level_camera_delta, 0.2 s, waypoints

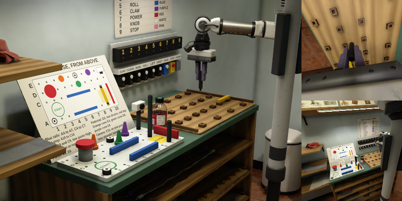R 214 424 1888, 0 100 0, -81 0 59, 15. Base. Camera 568, 0 27 96, 100 -1 0

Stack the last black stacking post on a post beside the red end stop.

R481492447499500501485 B500500500
